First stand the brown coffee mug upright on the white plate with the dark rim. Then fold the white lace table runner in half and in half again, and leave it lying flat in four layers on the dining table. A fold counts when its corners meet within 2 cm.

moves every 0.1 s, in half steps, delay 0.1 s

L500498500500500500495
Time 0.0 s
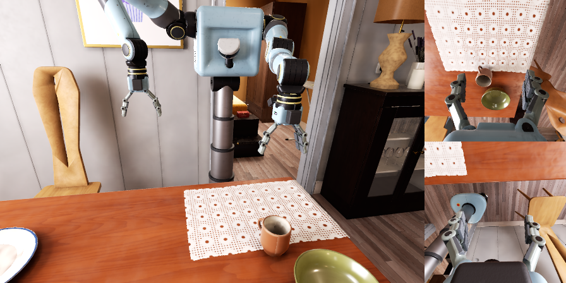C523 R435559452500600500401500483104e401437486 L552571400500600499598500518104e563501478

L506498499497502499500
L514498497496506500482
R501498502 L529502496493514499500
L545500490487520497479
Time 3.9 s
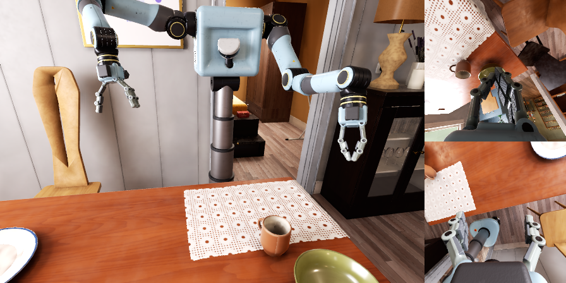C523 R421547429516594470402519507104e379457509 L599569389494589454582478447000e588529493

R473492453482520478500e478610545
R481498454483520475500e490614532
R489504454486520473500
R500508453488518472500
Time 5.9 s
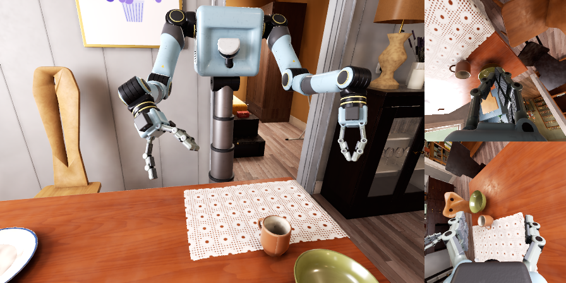C523 R478564365550563440420560497104e449535478 L599569389495589454582478448000e588529493

R656494484470460534500
R650490494472462533500
R640486504473464530500
R627482511475464526500
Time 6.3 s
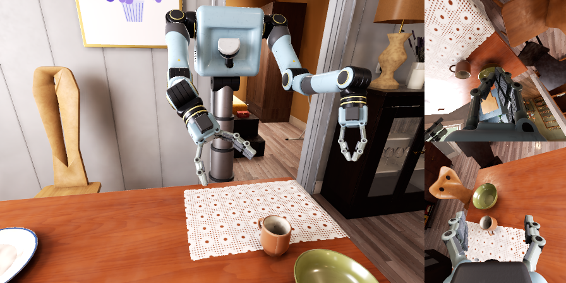C523 R507564360551564442414539467104e470527472 L599569389494589454582478448000e588529493

R614482515477466525500
R599480516480472522500
R583484518484476517500
R566486515486480512500
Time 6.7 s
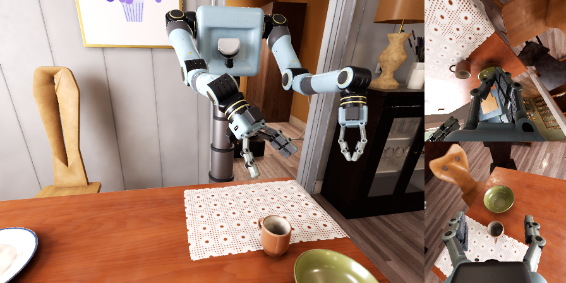C523 R533561361552564444420514441104e484520471 L599569389494589454582478448000e588529493

R547488512489484510500
R527492509494490505500
R513492504496496502500
hold
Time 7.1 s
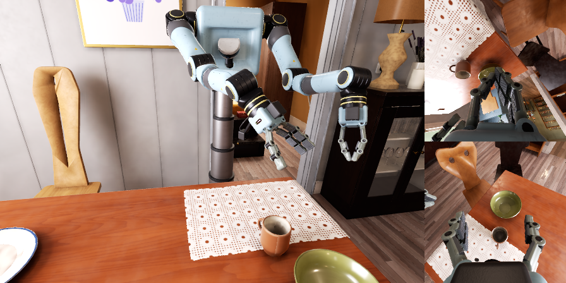C523 R547558364554564446429501430104e490516470 L599569389494589454582478448000e588529493

hold
hold
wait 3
R498498501
hold
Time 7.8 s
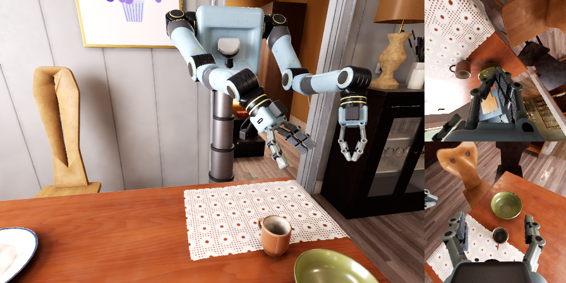C523 R547558364554564446429500430104e490516471 L599569389494589454582478448000e588529493

hold
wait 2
Re501508502 Le501504497
Re501514502 L498496501e501510497
R499498503e501520502 Le501514497
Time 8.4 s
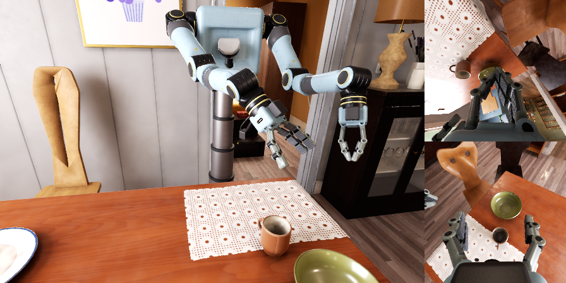C523 R547558364554564445429500430104e490517471 L599569389494589454582478447000e588529493

Re503524501 L500496500e502516495
Re503528501 Le502522495
R500498500e504530498 Le502526495
Re504532498 Le503528492
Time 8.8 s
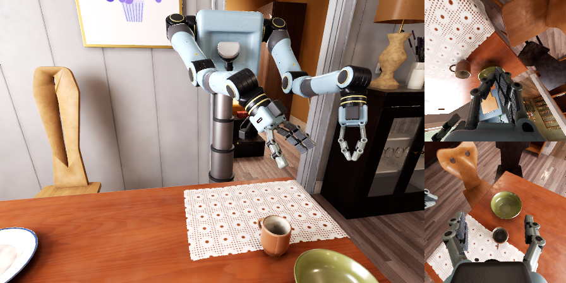C523 R547558364554564446429500430104e490522471 L599569389494589454582478448000e588533492

Re504536498 Le503530492
Re504538498 Le502530490
Re504536495 Le503530489
R500498500e504534495 Le503530489
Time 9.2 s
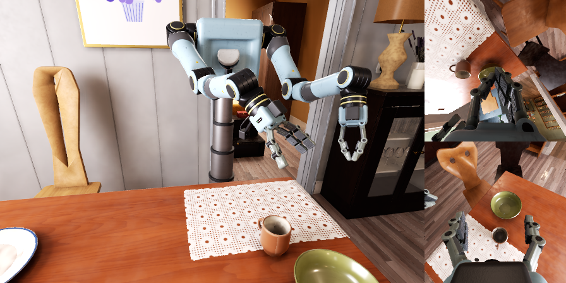C523 R547558364554564446429500430104e491529471 L599569389494589454582478448000e589539491

Re504534495 Le503530489
Re503534494 Le503528487
Re503532494 Le503528487
R500498500e505532493 Le503526487
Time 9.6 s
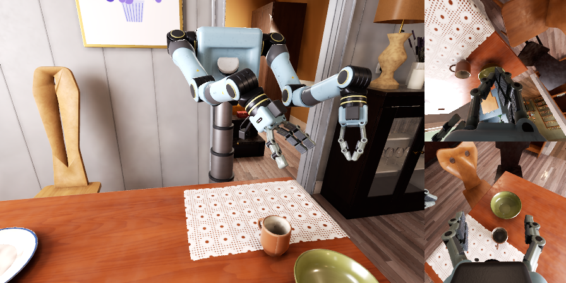C523 R547558364554564445429500430104e492537470 L599569389494589454582478448000e589546489

Re504530491 Le503526487
Re504530491 Le503526487
R498500501e504530491 Le504526487
Re504530491 L500500500e503526485
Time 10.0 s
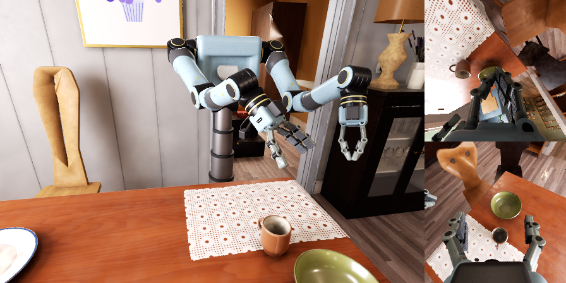C523 R547558364554564446429500430104e493543468 L599569389494589454582478448000e589552486

Re504526491 Le503522487
Re503518494 Le502516490
R500498500e503510496 Le501510493
Re501508497
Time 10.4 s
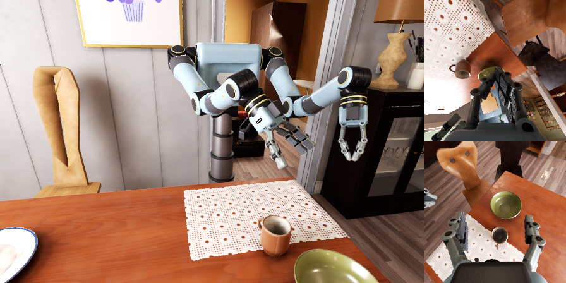C523 R547558364554564446429500430104e493549467 L599569389494589454582478447000e590556484

hold
hold
hold
hold
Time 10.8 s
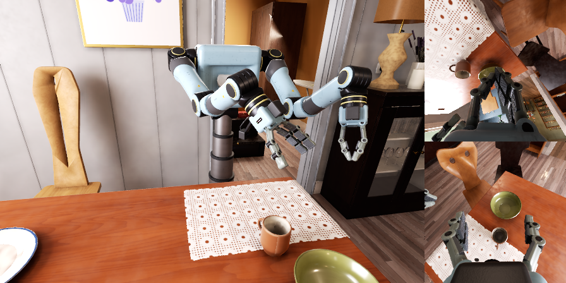C523 R547558364554564446429500430104e493550466 L599569389494589454582478447000e590557483

hold
R500506500e502508499 L501506502e502506499
R498516501e502518499 L501516502e501516497
R498530501e502532499 L498528501e501530497
R500538500e502542499 L498540501e501540497
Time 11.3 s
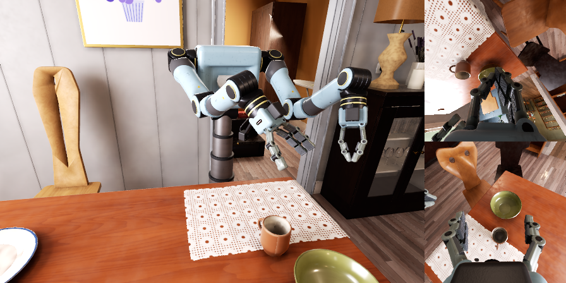C523 R547560364554564446429500430104e493551466 L599571389494589455582478447000e590559483

R501550502501500502500e502548499 L498550501e499548498
R501552502e503550501 L500552500500500500500e502548499
R500546500e502550499 L500546500e501546497
R500540500e501548497 L501540502e503546496
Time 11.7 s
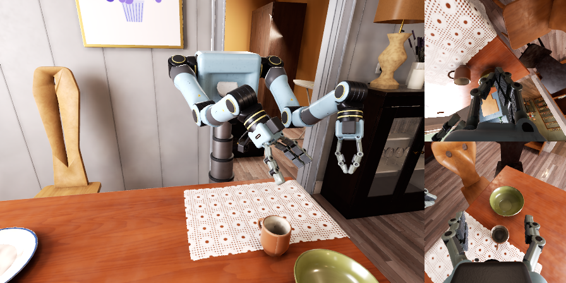C523 R547568364554565446429500430104e494561466 L599579389494589455582478447000e590568483

R500540500e501548497 L501540502e502546495
R500542500e502550499 L500542500e500546496
R500540500e502550499 L498542501e500546496
R498540501e502550499 L498540501e500546496
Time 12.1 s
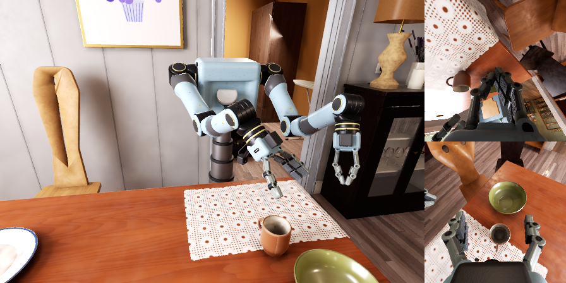C523 R547578364554565446429500430104e494571466 L599589389494589455582479447000e590578483

R499538503e503548496 L501538502e502544495
R501542502e504550498 L501540502e502544495
R500542500e503550496 L500542500e502546495
R500540500e503550496 L498542501e502546495
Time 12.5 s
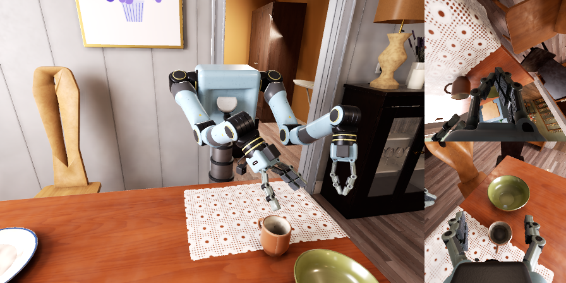C523 R547588364554565446429500430104e495581465 L599598389494589455582478447000e590588482

R500538500e503548496 L498538501e501546493
R501536502e503548496 L500538500500500500500e501546493
R499540503e503550496 L501540502e502546495
R500538500e503550496 L499540503e502546495
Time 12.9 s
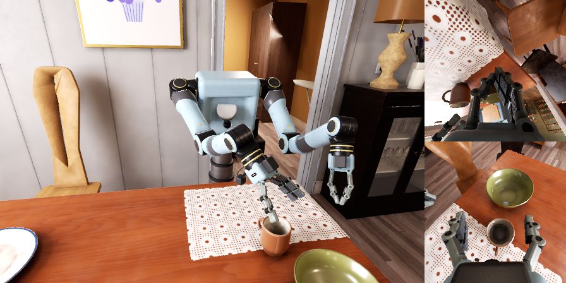C523 R547596364554565446429500430104e495592465 L599607389494589455582478447000e590598481

R500534500e504548495 L499534503e501546493
R500524500e505546493 L500526500e502542490
R498512501499500498500e504532495 L500514500e502528490
hold
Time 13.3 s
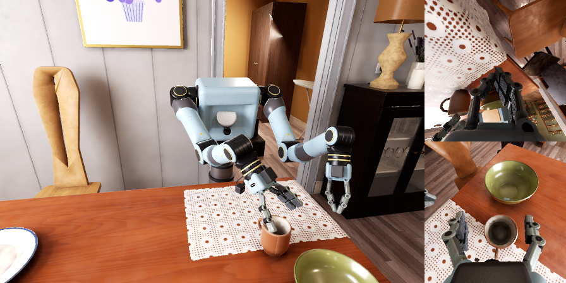C523 R547603364554565446429500430104e496602464 L599614389494589455582479447000e591608480

R499496503
L499500503
hold
R500502500
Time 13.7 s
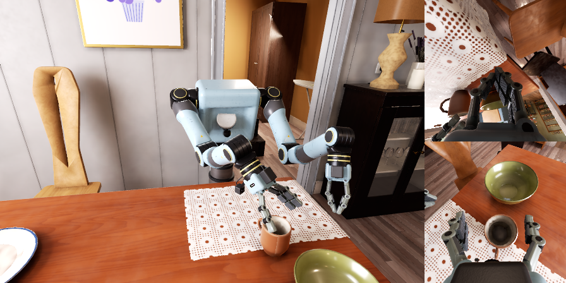C523 R547603364554564445429500430104e496603463 L599614389494589455582478447000e591609479

R500502500
R496506497
R491516496 L500500500
R488528495
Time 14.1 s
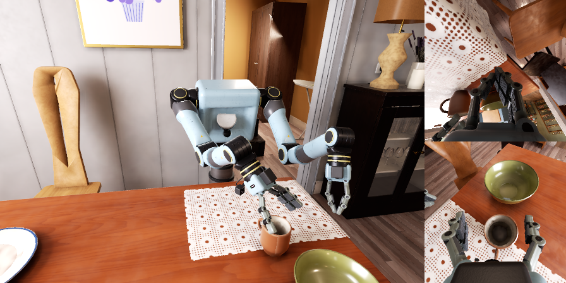C523 R547604364554564446429500430104e496604463 L599615389494589455582479447000e591609479

R490540494
R495548496
R499552498
R502548499
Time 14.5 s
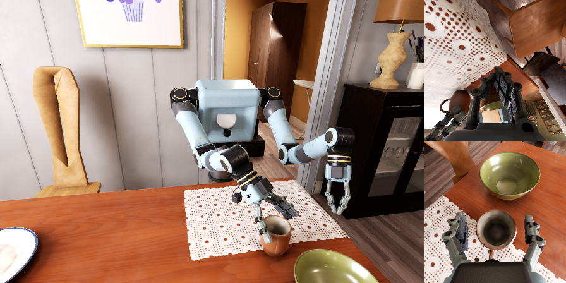C523 R545612363554564446429500430104e494606464 L599615389494589455582479447000e591609479

R502540499
R500526500
R500514500
hold
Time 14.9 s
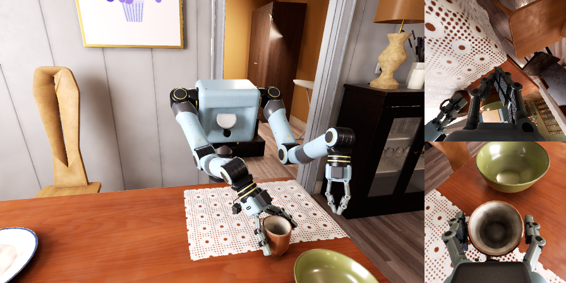C523 R545621362554564446429500430104e493609466 L599615389494589455582479447000e591609479

hold
R499500503500502500460
R499500503500502500460
R500498500500500500460
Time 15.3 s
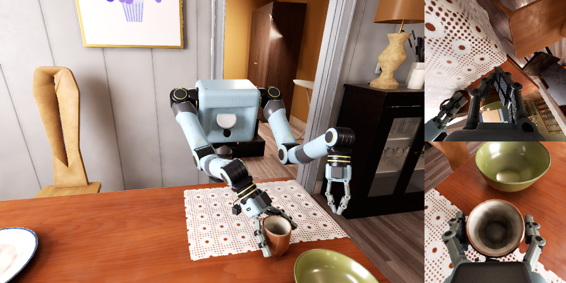C523 R545622362554564445429500430104e493610466 L599615389494589455582479447000e591609479

R500498500500500500460
R500500500500500500465
hold
hold
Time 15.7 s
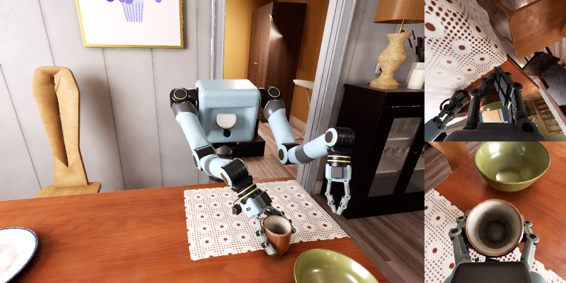C523 R545621362554564445428500430079e494609466 L599615389494589455582479447000e591609479

hold
R497486504
R493470508
R480448510498502501500
